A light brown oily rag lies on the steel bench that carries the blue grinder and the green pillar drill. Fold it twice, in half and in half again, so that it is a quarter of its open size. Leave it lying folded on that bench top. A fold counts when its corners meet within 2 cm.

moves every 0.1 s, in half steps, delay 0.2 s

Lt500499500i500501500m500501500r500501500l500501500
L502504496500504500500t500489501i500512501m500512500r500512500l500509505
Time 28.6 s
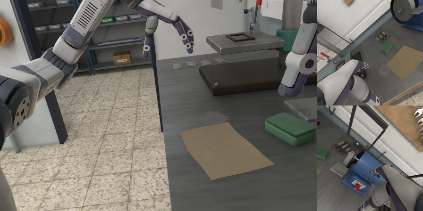C525 R540521296500600500600500503096t515488623i521606624m504606625r487607622l472604602e503497216 L502539413500600500400500497096t515512623i521394624m504394625r487393622l472396602e419546429

L506512492500512500500i500513501l500508504
L510520489500518500500t500485501i500513500m500512500r500512500
L513524489500522500500t500487500i500512500m500512500r500512500l501511503
L513526484500526500500t500487500i500512500m500512500r500512500l500513502
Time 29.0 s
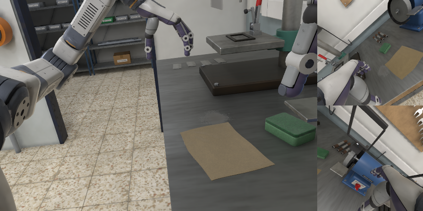C525 R540521296500600500600500503096t515488623i521606624m504606625r487607622l472604602e503497216 L503541412500600500400500504078t515500624i521408625m504406625r488405622l472406607e419547429

L514528482500530500500t500488500i500512500m500512500r500512500l500513501
L515530481498532499500t500489500i500511500m500512500r500512500
L517532480498532499500t500492500i500505500m500505500r500505500l500501499
L517534480499534497500t500498500i500504500m500505500r500505500l500503500
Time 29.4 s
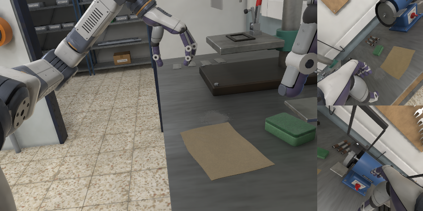C525 R540521296500600500600500503096t515488623i521606624m504606625r487607622l472604602e503497216 L506547409500600500403500523047t515485624i521423625m504421625r488421622l473421610e419548428

L520536479501536498500t500498500m500503500r500503500
L518538478500538500500t500493499i500505499m500503499
L519538476500538500500t500499500i500501500m500501500
L519538476498538499500i500499500
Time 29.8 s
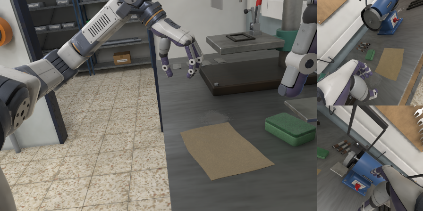C525 R540521296500600500600500503096t515488623i521606624m504606625r487607622l472604602e503497216 L510555404500600500413500549035t515478624i521429625m504427625r488426622l473424610e420547429

L521538477498538499500t500502500
L521538477498538499500t500501500
L521538477500538500500
L518538478500538500500
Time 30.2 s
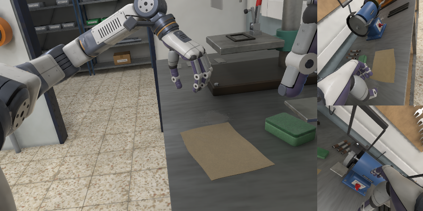C525 R540521296500600500600500503096t515488623i521606624m504606625r487607622l472604602e503497216 L514561400500600499427501568038t515480624i521427625m504426625r488426622l473424610e423542429

L518536478499536497500
L517534480499534497500
L517532480500532500500
L516530481500530500500
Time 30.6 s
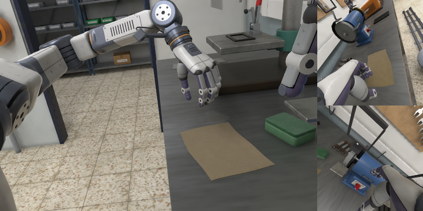C525 R540521296500600500600500503096t515488623i521606624m504606625r487607622l472604602e503497216 L517569395501600499447502585038t515480624i521427625m504426625r488426622l473424610e428535429

L514528482500530500500
L513526484498526499500
L512522486498522499500e532480494
L510518489500518500500e530490495
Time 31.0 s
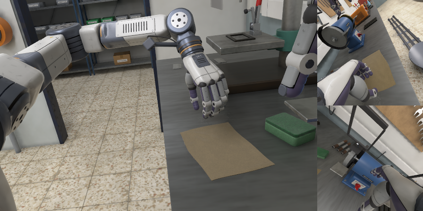C525 R540521296500600500600500503096t515488623i521606624m504606625r487607622l472604602e503497216 L520575392501600499465502594038t515480624i521427625m504426625r488426622l473424610e435527428

L507516490500516500500e525490495
L505510494500512500500
hold
hold
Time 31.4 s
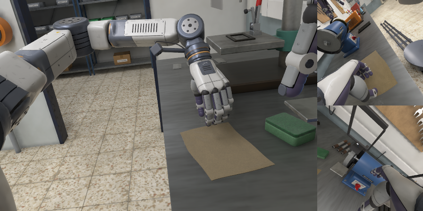C525 R540522296500600500600500503096t515488623i521606624m504606625r487607622l472604602e503497216 L522578389500600498477502597038t515480624i521427625m504426625r488426622l473424610e440525427

L500502500
L498510499
L498520499
L498530499
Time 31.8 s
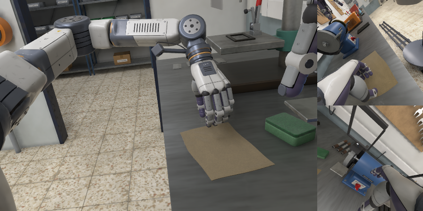C525 R540521296500600500600500503096t515488623i521606624m504606625r487607622l472604602e503497216 L522578389500600498477502597038t515480624i521427625m504426625r488426622l473424610e440525427

L499532497
L499530497
L498522499
L500514500500498500500
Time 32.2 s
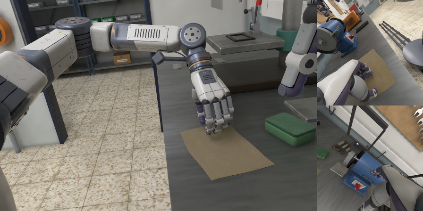C525 R540521296500600500600500503096t515488623i521606624m504606625r487607622l472604602e503497216 L522584389500600498477502597038t515480624i521427625m504426625r488426622l473424610e440526427

hold
hold
L500504500
L500506500
hold
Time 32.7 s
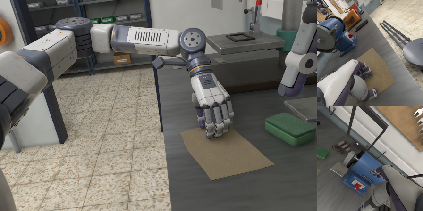C525 R540521296500600500600500503096t515488623i521606624m504606625r487607622l472604602e503497216 L522586389500600499476502597038t515480624i521427625m504426625r488426622l473424610e440526427

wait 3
Lt500495500i500504500m500505500r500505500l500503500
hold
Li500504500m500505500r500505500l500504500
Lt500496500i500504500m500505500r500505500l500504500
Li500504500m500505500r500505500l500504500
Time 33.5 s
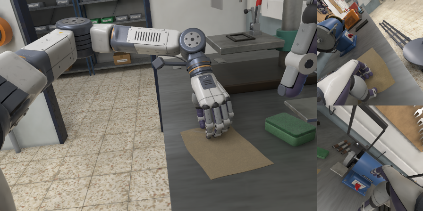C525 R540521296500600500600500503096t515488623i521606624m504606625r487607622l472604602e503497216 L522586389500600499476501597031t515477624i521430625m504431625r488431622l473427610e440526427

Lt500496500i500504500m500505500r500505500l500505500
Lt501496500i500504500m500505500r500505500l500505500
Lt501496500i500504500m500505500r500505500l500505500
Lt501496500i500504500m500505500r500505500l500506500
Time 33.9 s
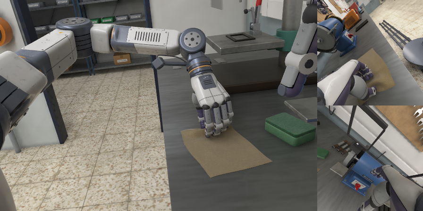C525 R540521296500600500600500503096t515488623i521606624m504606625r487607622l472604602e503497216 L522586389501600499476501597022t514473624i521436625m504437625r488437622l473433610e440526427

Lt500496500i500504500m500505500r500505500l500506500
Lt500496500i500504500m500505500r500505500l500506500
Lt500496500i500504500m500505500r500506500l500506500
Lt500496500i500505500m500505500r500506500l500506500
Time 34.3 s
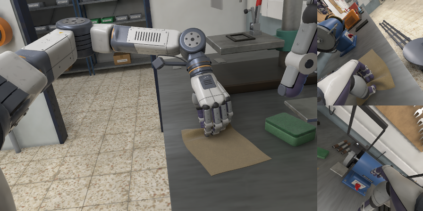C525 R540521296500600500600500503096t515488623i521606624m504606625r487607622l472604602e503497216 L522586389501600499476501597013t515469624i521440625m504443625r488443622l472439610e440526427

Lt500496500i500505500m500505500r500506500l500506500
Lt501495500i500505500m500505500r500506500l500506499
Lt501495500i500505500m500505500l500505499
Lt501495500i500505500m500504500
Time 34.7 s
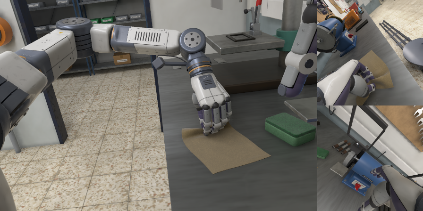C525 R540521296500600500600500503096t515488623i521606624m504606625r487607622l472604602e503497216 L522586389501600498476502597001t514464624i521447625m504450625r487451622l472448610e440526427

Lt500494500i500505499
Lt500493500
Lt501494498m500502499
Lt501489496i499507497m500504498
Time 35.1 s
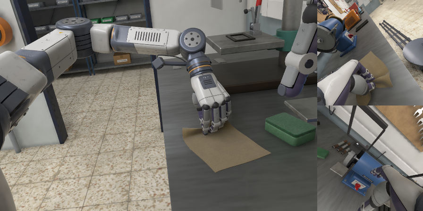C525 R540521296500600500600500503096t515488623i521606624m504606625r487607622l472604602e503497216 L522586389501600498476502597000t515463625i521450626m504452626r487453622l472451609e440526427

Lt501487496i499508497
hold
hold
hold
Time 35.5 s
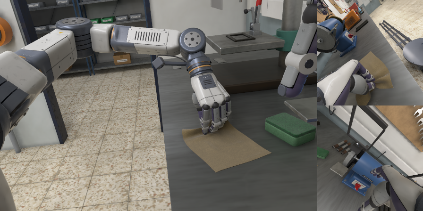C525 R540521296500600500600500503096t515488623i521606624m504606625r487607622l472604602e503497216 L522586389501600498476502597000t514463626i521451625m503453626r487453622l472451609e440526427

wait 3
L502494496502498501500
L505480491505498503500
L507466486508496502500
L508460480512494504500
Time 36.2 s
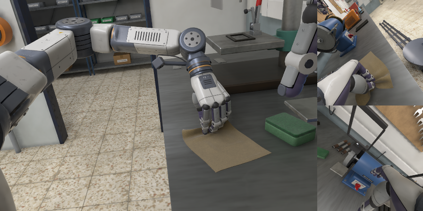C525 R540522296500600500600500503096t515488623i521606624m504606625r487607622l472604602e503497216 L522584388500600500475500597000t514463626i521450625m503452626r487453622l472451609e441525427

L511460470518492505500
L516464461521492507500
L520474452528492508500
L523482447531494509500
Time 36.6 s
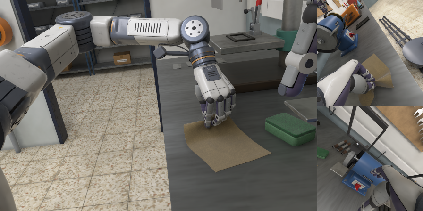C525 R540521296500600500600500503096t515488623i521606624m504606625r487607622l472604602e503497216 L524578384497600509471490595000t514463626i521450625m503452626r487453622l472451609e445518425

L521494446533494510500
L520504447532492512500
L519516454530492511500
L519520458528494510500e570462444
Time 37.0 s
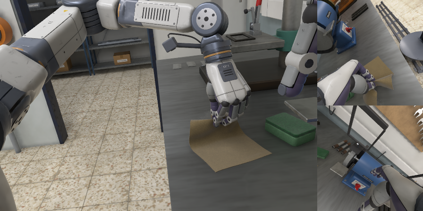C525 R540521296500600500600500503096t515488623i521606624m504606625r487607622l472604602e503497216 L528575375490595530468469589000t514463626i521450625m503452626r487453622l472451609e458505416

L518526462525496508500
L515528463520498508500
L513528471517498506500
L509524478513498505500
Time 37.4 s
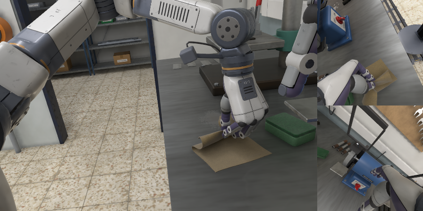C525 R540521296500600500600500503096t515488623i521606624m504606625r487607622l472604602e503497216 L531579367481587547468450580000t514463626i521450625m503452626r487453622l472451609e471499405

L506516488
hold
hold
hold
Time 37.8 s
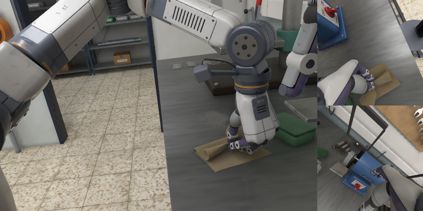C525 R540521296500600500600500503096t515488623i521606624m504606625r487607622l472604602e503497216 L533583363478582553469443576000t514463626i521450625m503452626r487453622l472451609e477497400

hold
hold
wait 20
L496492507496500498500
L494484512490502497500
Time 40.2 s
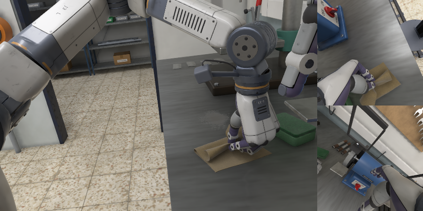C525 R540521296500600500600500503096t515488623i521606624m504606625r487607622l472604602e503497216 L533582363478582553469443576000t514463626i521450625m503452626r487453622l472451609e476498400

L491478518487502495500
L489476521485502494500
L488478528483502494500
L486482531483502494500
